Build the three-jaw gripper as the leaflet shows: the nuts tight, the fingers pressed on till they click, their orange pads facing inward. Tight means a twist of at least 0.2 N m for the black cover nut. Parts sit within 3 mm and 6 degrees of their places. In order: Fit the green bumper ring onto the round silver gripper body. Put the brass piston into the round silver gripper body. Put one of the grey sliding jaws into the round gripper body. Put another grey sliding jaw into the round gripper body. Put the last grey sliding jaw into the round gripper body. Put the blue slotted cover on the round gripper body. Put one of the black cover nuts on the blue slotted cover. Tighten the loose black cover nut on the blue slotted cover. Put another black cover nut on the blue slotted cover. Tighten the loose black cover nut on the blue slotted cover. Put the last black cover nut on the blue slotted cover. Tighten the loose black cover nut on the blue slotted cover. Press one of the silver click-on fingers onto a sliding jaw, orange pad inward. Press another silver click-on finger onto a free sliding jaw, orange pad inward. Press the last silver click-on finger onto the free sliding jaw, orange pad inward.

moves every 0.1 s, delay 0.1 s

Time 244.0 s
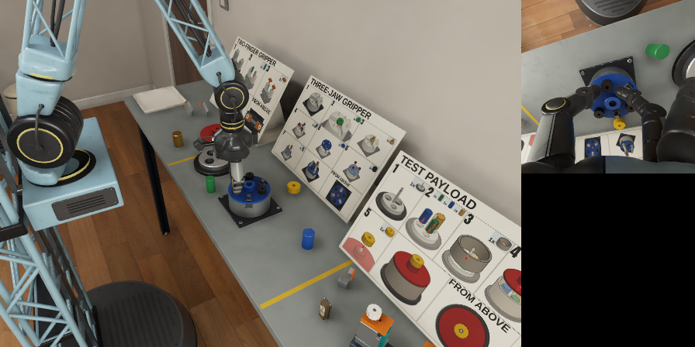C537 R484671462501600500471500596024t500475676i530623659m500523678r470624657e425503452

R499500499500449500500
R500500500500449500500
R500500500500449500500
R500500500500451500500t500501500i500502498m500498500
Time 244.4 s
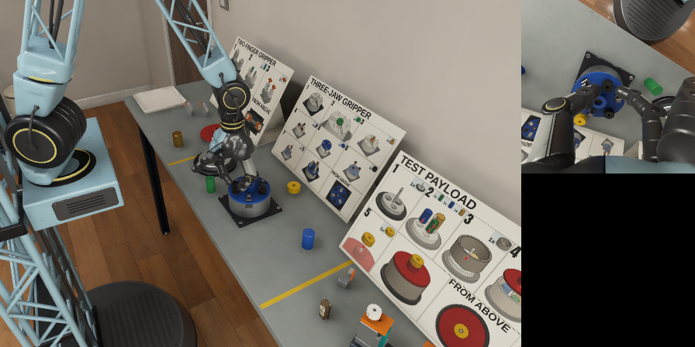C537 R484671461500600500414500551024t500475676i530623659m500523678r470624657e426503445

R500501500500456500500t500504500m500495500e503502490
R500503500500464500500m500495500
R500504500500479500500t500504500m500495500
R500505500500495500500t500504500m500496500e505502493
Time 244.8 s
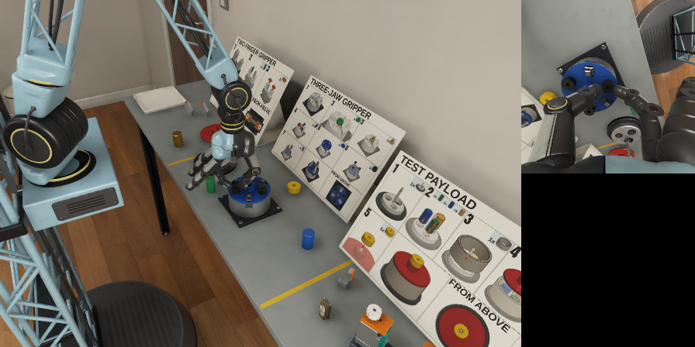C537 R484672461500600500400500495017t500478676i530622659m500518678r470624657e427504441

R500503500501513500500t500501500m500498499e503502497
R500502500501528500500t500503499i500501499m500493497r500498502
R500502500500541500500i500499501r500496504
R500502501500549500500t500504499i500498502m500493498r500494505
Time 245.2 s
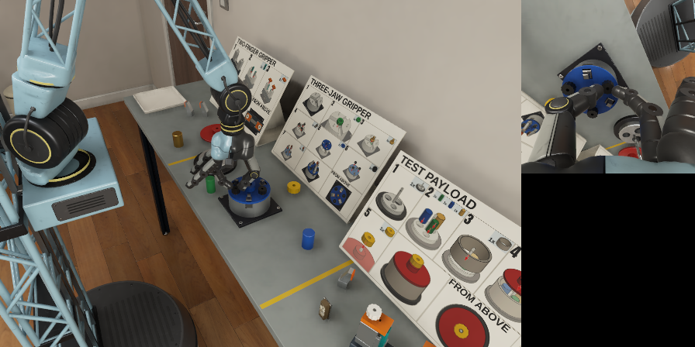C537 R484673461500600501402500518012t500480675i530622660m500516677r470623658e428504440

R500501500500552500500i500498502r500492506
R500501500500552500500
R500502500500552501500i500498501m500495499r500496503
R500502500500553501500
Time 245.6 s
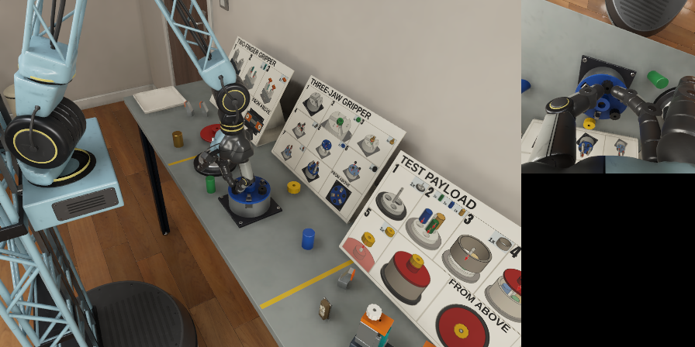C537 R484673461501600500438500578010t500481675i530619662m500515677r470615664e427504446

R500502500500553501500
R500502500500552500500
R500502500500552500500
R499502500500552500500
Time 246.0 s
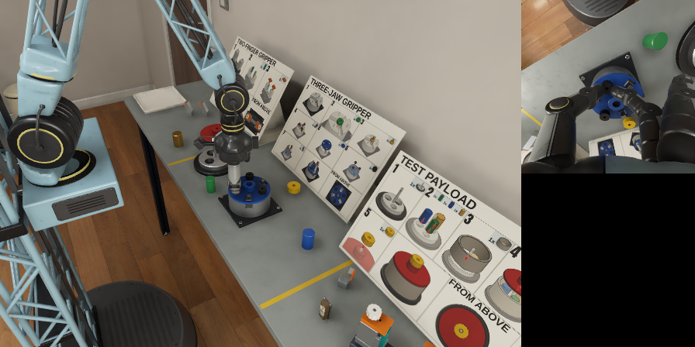C537 R485672461501600500507500600010t500481675i530613667m500515677r470614665e426504452

R499502500500552501500
R499502500500552501500
R499502500500552501500
R499502500500553500500
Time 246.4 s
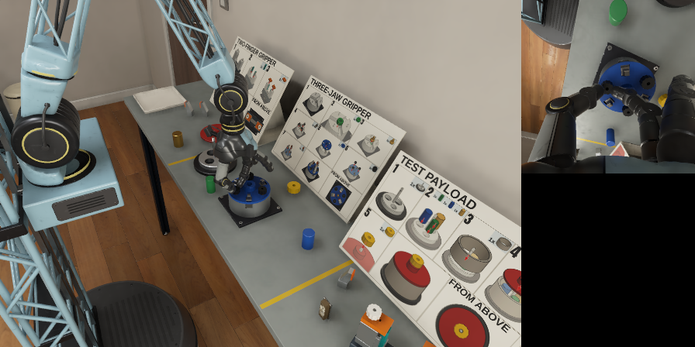C537 R485672461500600500572500569010t500481675i530613667m500515677r470614665e425504458

R499502500500554500500
R499502500500554500500
R499502500500554501500
R499502500500554501500e500504522
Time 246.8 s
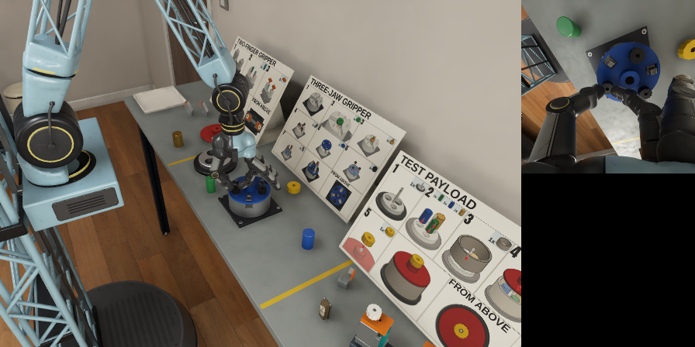C537 R485672461501600500600499501010t500482675i530613667m500515677r470614665e424505464

R499502500500555500500
R499502500500555500500
R499503500500555500500
R499503500500554500500
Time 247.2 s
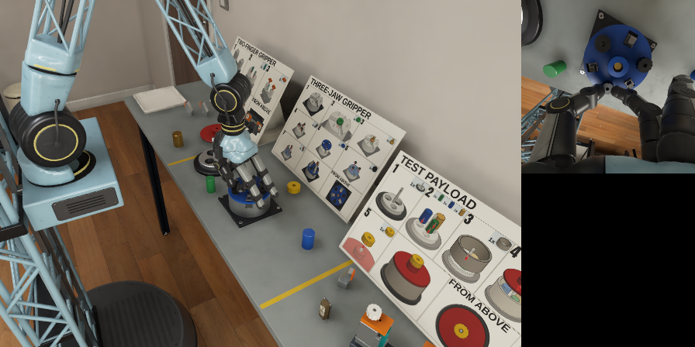C537 R485672461500600500572500431009t500482675i530613667m500515677r470614665e423506472

R498502501500554500500
R499502501500555501500
R499503501500555501500e499510531
R499503501500554500500
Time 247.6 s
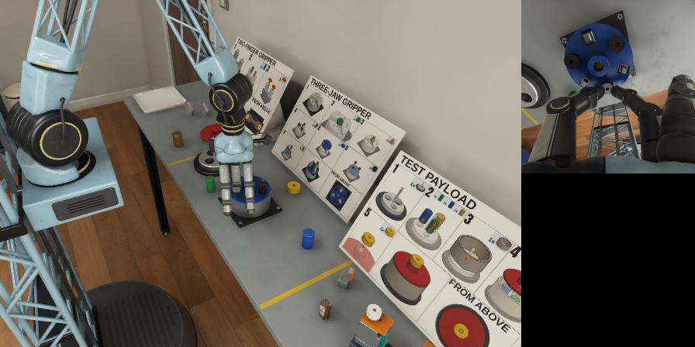C537 R485672461500600500503500400009t500482675i530613667m500515677r470614665e422508481

R499502501500554500500
R499503500500555500500
R499503501500554500500
R499502501500549500500
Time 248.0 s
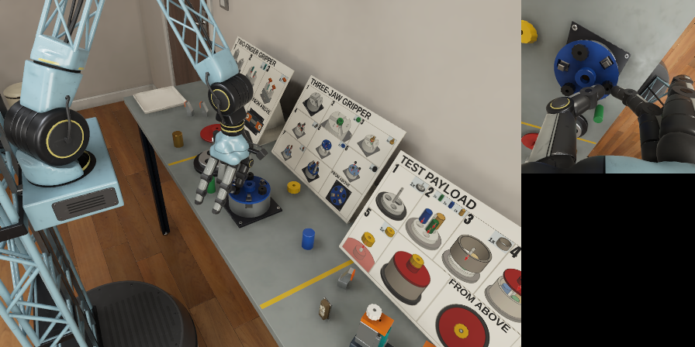C537 R484672461500600501440501420009t500482675i530613667m500515677r470614665e420512493

R500503501500541500500e499516530
R500503500500526500500
R500502500500511500500
hold
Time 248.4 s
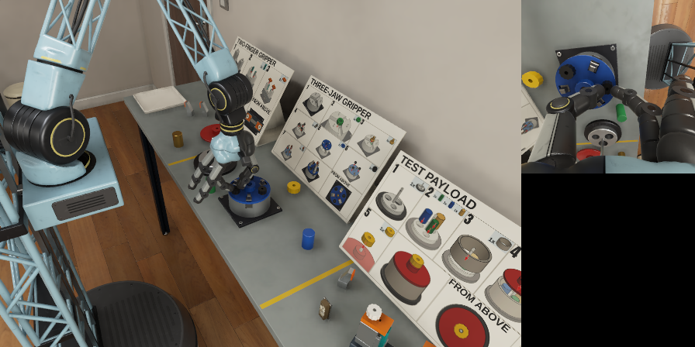C537 R484672461501600500407501464009t500482675i530613667m500514677r470614665e419517504

hold
R500499500i500505496m500495498
R500496500500498500500t500500499m500498499r500501499
R501496500500487500500t500496500m500504500r500506495
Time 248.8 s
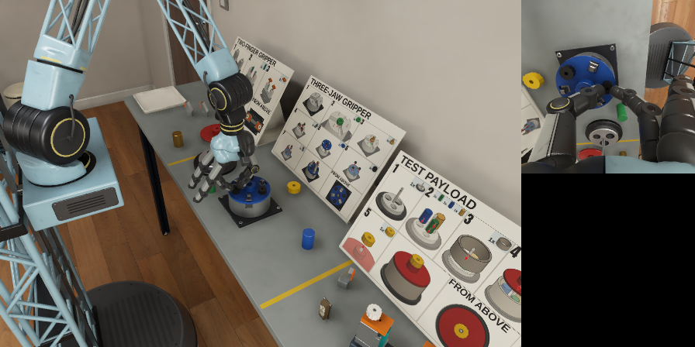C537 R484672461500600501406501465007t500482675i530613667m500513676r470614665e419517504

R501498500500473500500t500493501i500511490m500510502r500510492
R501499499500459500500t500493501m500510502
R500499500500451500500i500509492r500506496
R500499500500447500500i500507494
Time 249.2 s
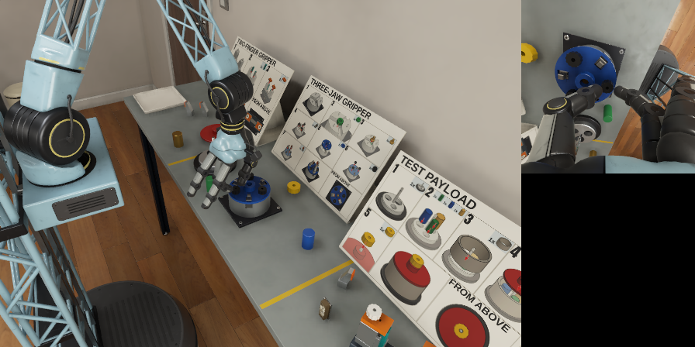C537 R484671461500600500430500429021t500477675i530618663m500521678r470623658e419514497

R500500501500447500500i500507494
R501500501500447500500
R501499500500447500500r500501499
R500499500500446500500
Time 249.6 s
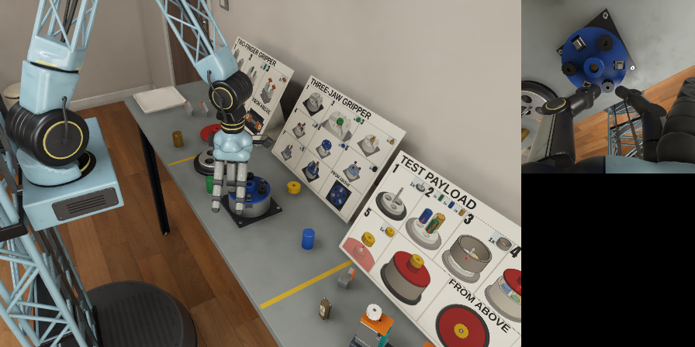C537 R484671461500600500499500400024t500475676i530624658m500523678r470623658e420509485

R500500500501447500500
R500500500501447500500r500502498
R501500500500447500500
R500499500500447500500
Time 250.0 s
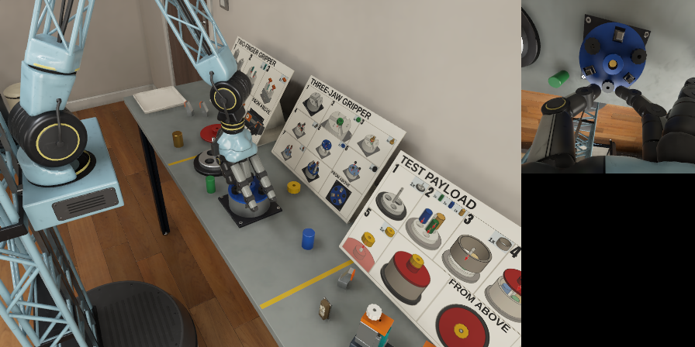C537 R484671461500600500570500428024t500475676i530625657m500523678r470623659e421506474

R500500500500448500500e502497484
R500500500500449500500
R500500501500450500500
R500499500500450500500
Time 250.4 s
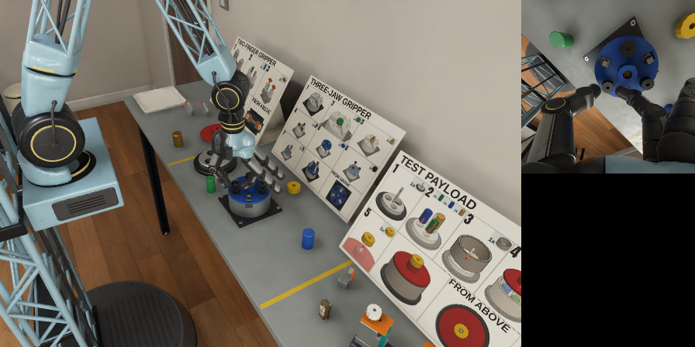C537 R485671461500600500600500495024t500475676i530625657m500523678r470623659e422505467

R500500499500449500500
R500500500500449500500
R500500501500449500500
R500499500500449500500
